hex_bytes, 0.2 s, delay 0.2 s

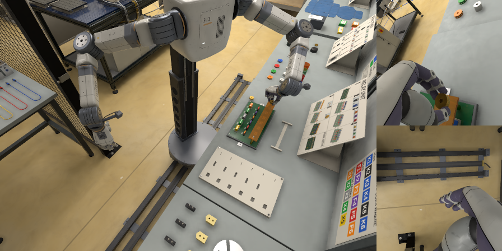R -401 809 605, -21 71 67, 21 71 -68, 96, tips 15 -12 123, 21 106 124, 4 106 125, -13 107 122, -28 104 102. L 467 827 842, 0 100 0, 15 0 -99, 18, tips 15 -31 124, 23 -64 125, 5 -63 125, -10 -43 56, -22 -41 51. Base. Camera 910, -1 78 63, 100 2 0

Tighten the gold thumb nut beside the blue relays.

8008008008008008000008008008008008008008008008008008008008008008007FF7FA8008008002A5C0180B85280D7FE7BE8068037BB809800800800800800800800800800
